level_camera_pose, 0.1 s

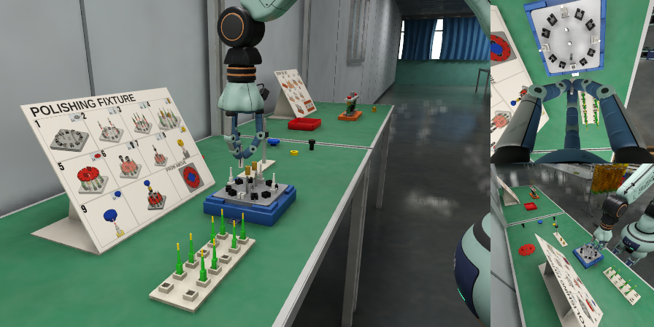R -10 198 751, -1 100 2, 44 2 -90, 2, tips 0 -10 147, 9 4 146, -7 4 146. Base. Camera 347, 0 29 96, 100 0 0
R497549438499600502544502410002t500500500i500500500m500500500 B500500500

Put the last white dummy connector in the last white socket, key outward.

R497551438499600504543504410000t500503499i496497498m504498498
